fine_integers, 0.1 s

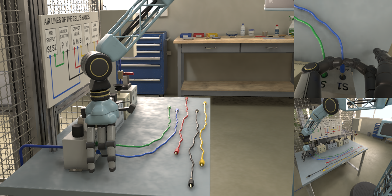R 852 283 47, -8 0 -100, 22 97 -2, 0, tips 0 -13 158, 30 98 175, 0 9 161, -30 97 175. Base. Camera 874 1393 493, -13 -96 -24, -99 14 -2
85241,28266,4691,-3437,-30458,124,0,0,-1272,15821,3034,9759,17479,0,943,16090,-3034,9727,17480,0,0,0

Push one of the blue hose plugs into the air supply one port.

85949,28090,4665,-3440,-30479,111,0,0,713,14414,3034,9598,17542,0,-2166,13680,-3034,9612,17613,-4,0,0
